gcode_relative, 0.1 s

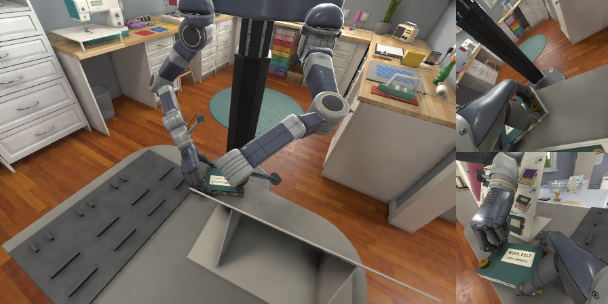R 426 -84 31, 5 70 -72, 100 3 9, 96, tips 17 -9 123, 21 114 119, 4 99 125, -12 115 117, -28 112 97. L 451 20 42, 0 0 -100, 99 -10 0, 16, tips 14 -32 124, 25 -64 126, 6 -62 125, -10 -41 61, -23 -40 55. Base. Camera 883 -4 597, -73 -5 -69, -14 99 7

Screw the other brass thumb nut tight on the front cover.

T1 G91 G1 X0.0 Y0.0 Z0.0 A0.0 B0.0 C0.0 S87.4
T2 G91 G1 X0.2 Y-0.6 Z0.3 A0.3 B-0.4 C5.9 S33.7
T2 M100 (little) 0.0 1.1 1.7
